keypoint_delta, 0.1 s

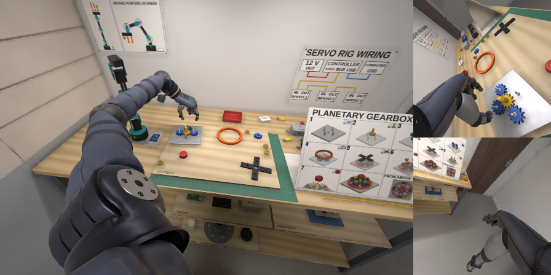R 534 278 -218, 0 100 0, 79 0 62, 96, tips 15 -12 123, 21 106 124, 4 106 125, -13 107 122, -28 104 102. L -85 454 692, 0 99 13, -100 -1 7, 34, tips 15 -13 124, 15 -81 125, 6 -43 74, -10 -41 65, -22 -40 59. Base. Head 52 40. Camera 546, 0 64 77, 100 0 0

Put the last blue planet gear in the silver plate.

R500500500 L553485490498500499498500506t500500500i500500500m500500500r500500500l501501501 B500500500
